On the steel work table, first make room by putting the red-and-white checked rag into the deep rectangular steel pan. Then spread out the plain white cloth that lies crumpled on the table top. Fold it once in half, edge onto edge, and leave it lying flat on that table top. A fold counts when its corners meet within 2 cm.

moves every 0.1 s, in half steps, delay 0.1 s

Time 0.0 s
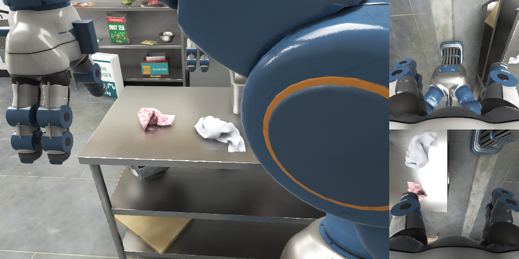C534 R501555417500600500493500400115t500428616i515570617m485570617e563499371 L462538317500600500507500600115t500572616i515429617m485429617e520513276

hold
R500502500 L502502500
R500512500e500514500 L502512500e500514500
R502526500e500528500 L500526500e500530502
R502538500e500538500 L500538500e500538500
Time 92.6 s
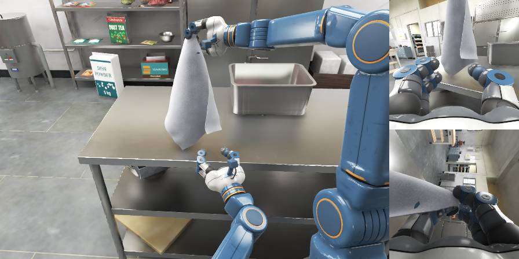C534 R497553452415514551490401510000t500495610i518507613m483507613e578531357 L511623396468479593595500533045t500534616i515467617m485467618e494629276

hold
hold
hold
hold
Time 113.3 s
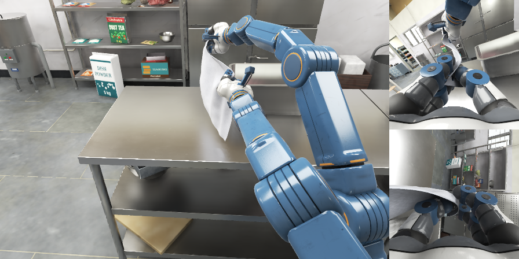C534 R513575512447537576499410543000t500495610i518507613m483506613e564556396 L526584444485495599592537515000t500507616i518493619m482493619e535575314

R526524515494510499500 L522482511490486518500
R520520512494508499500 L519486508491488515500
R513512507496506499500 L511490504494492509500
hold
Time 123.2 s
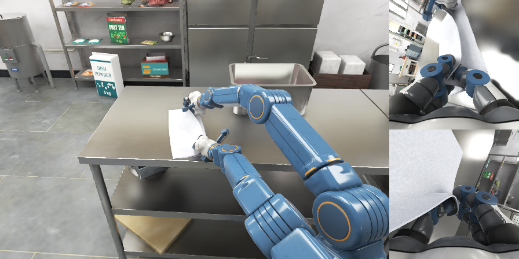C534 R491647513454555570468417545000t500495610i518507613m483506613e550591411 L501648442459538583573569504000t500507616i519494619m482493619e536606323

Rt500505496i498495496m502495497 L502502500510494482500t500497497i497502499m503502499
Rt500494503i497504501m501504502 Lt500506500i497494500m503495500
Rt500486506i497510504m502511504 Lt500514502i497489500m503489499
Rt500485506i497511504m502512504 Lt500513500i497488498m503487499
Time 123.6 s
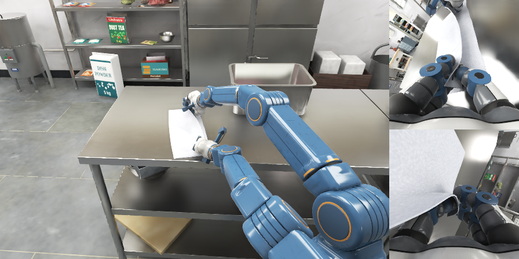C534 R491647514455558568465418546000t500493611i517509614m483508614e548592411 L501648442460538584580559511000t500509616i517493619m483493619e535607323

Ri498509503 Lt500509500i498489499m501488499
Rt500495502i500505502m500505502 Li499493499m500493499
Rt500498501 Lt500501500i500497500m500497500
Ri500501500
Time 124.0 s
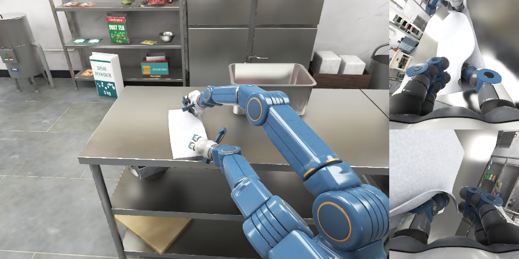C534 R491647514455557568465418546014t500481616i515518617m485518617e548592411 L501648442460538584579560511015t500520616i515483617m485482617e535607323

Rt500499500
hold
Rt500499500
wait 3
R507500504 L510498502
R515500507 L520498504
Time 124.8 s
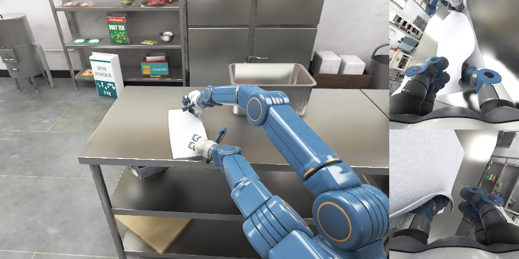C534 R491647514455558568465418546015t500481616i515518617m485518618e548592411 L501648442460538584579560511015t500520616i515482617m485482617e535607323

R522500512 L527500505
R527500516t500499500 L532500504
R529500518 L533498507
R529500518500504500500 L533498507
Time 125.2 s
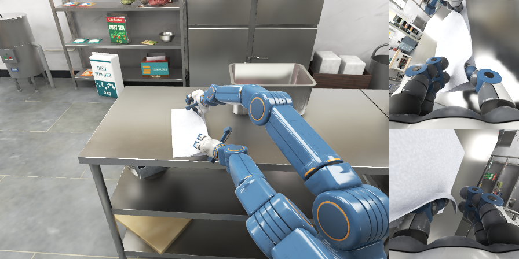C534 R495647516455558568465418546016t500480616i515518617m485518618e551593412 L507648443460538584579560511015t500520616i515482617m485482617e537606323

R529500518500506500500 L535500507
R527502516502508500500 L535500507
R529500516502510500500 L533500507
R527498516500510500500t500496500i500503500m500503499 L532498504t500503500i500497500m500498500
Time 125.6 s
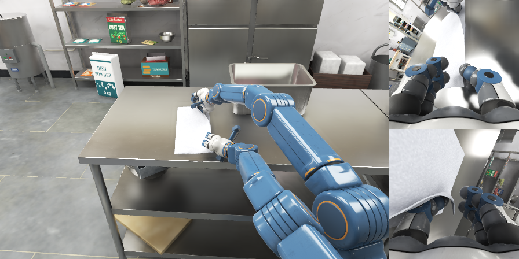C534 R502647520458557570467418547016t500480616i515518617m485518618e553595413 L514648444460538584579560511015t500520616i515482617m485482617e540605325

R522484511500508500500t500491500i500507500m500507499 L522488492t500507500i500492500m500493500
R516464499500506500500t500495500i500503500m500503500 L511474476t500502500i500497500m500498500
R509450477499508504500t500493500i500507500m500507500 L504464458499500496500t500506500i500493501m500493500
R505446454498510508500t500491500i500511500m500511500 L503464445498500491500t500510500i500490500m500490500e447432459
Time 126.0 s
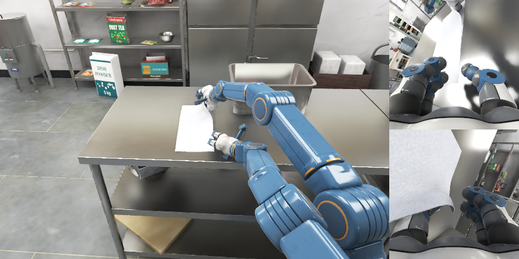C534 R507643522462558572470418550025t500475616i515522617m485522617e554592412 L519645442460537584579560511023t500524616i515478617m485478617e540599324

R502452437498510512500t500487500i500516500m500515500 L496468440496502487500t500515500i500485500m500484500
R498460428496510511500t500487500i500515500m500515500 L494474440497502485500t500515500i500484500m500484500
R494464425496508511500 L494478440497502485500
R496464426496508511500i500506500 L492478439495502485500i500493500
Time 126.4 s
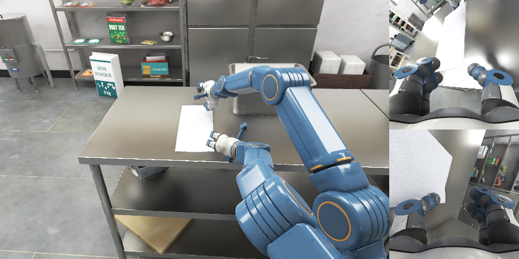C534 R507633509463556574481417553048t500463616i515534617m485534617e556571404 L519638430464542583584553510047t500536616i515466617m485466618e528585314

R498466426496510511500m500503500 L493476442494502487500
R497468432496510511500 L494478446496502487500
R498474447496508509500 L494484458498502489500
R499482463497504505500 L496488471498500491500
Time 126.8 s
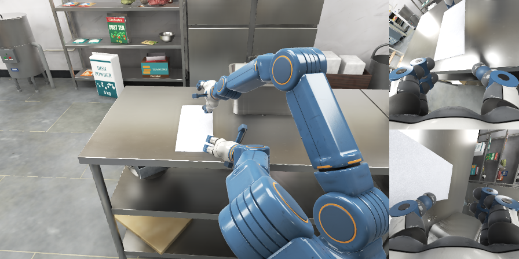C534 R506625493463555575492417556059t500459616i515540617m485540617e557556393 L518633417470548583589544507059t500541616i515460617m485460617e521575303

R500492482 L499494485
hold
R500502502500500500500
hold
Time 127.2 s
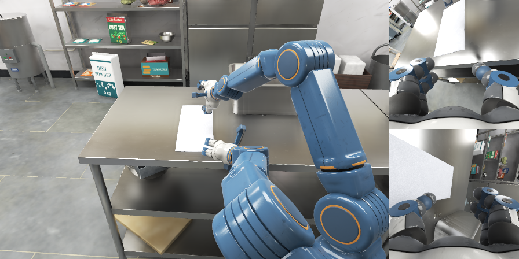C534 R506623488463555575495418557059t500458616i515540617m485540617e558552389 L517632413472550582591541507060t500542616i515460617m485459617e519572299

hold
hold
hold
hold
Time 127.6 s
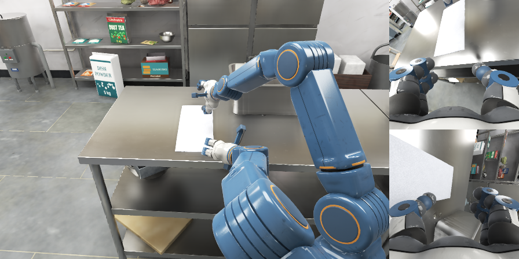C534 R506623488463554575495418557059t500458616i515540617m485540617e558552390 L517632413472550582591541507060t500542616i515460617m485459617e519572299

hold
hold
hold
hold
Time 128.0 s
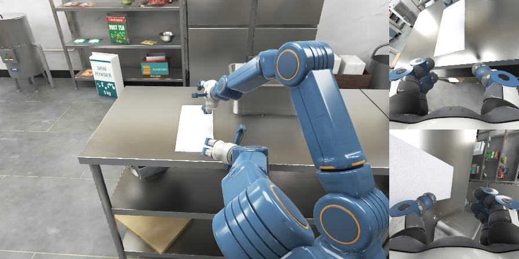C534 R506623488463555575495418557059t500458616i515540617m485540617e558552390 L517632413472550582591541507060t500542616i515460617m485459617e519572299

done
